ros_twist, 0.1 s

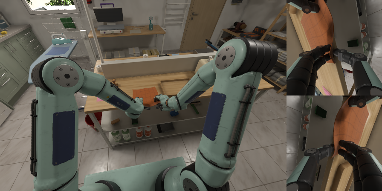R 584 -225 905, 64 17 -75, 72 19 66, 7, tips 0 -7 177, 15 23 178, -15 22 178. L 585 -72 907, 65 -17 -74, -72 19 -67, 2, tips 0 8 174, 15 -15 177, -15 -17 177. Camera 49 -13 1585, 68 -11 -72, -16 -99 0

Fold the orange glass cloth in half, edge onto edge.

right_twist: {linear: {x: 0.000, y: 0.000, z: 0.000}, angular: {x: 0.00, y: 0.00, z: 0.00}}
right_gripper: {position: 0.000}
right_thumb: {thumb_x: 0.000, thumb_y: 0.051, thumb_z: -0.019}
right_index: {index_x: 0.000, index_y: -0.042, index_z: -0.010}
right_middle: {middle_x: 0.000, middle_y: -0.044, middle_z: -0.011}
left_twist: {linear: {x: 0.000, y: 0.000, z: 0.000}, angular: {x: 0.00, y: 0.00, z: 0.00}}
left_gripper: {position: 0.000}
left_thumb: {thumb_x: 0.000, thumb_y: 0.000, thumb_z: 0.000}
left_index: {index_x: 0.000, index_y: 0.000, index_z: 0.000}
left_middle: {middle_x: 0.000, middle_y: 0.000, middle_z: 0.000}
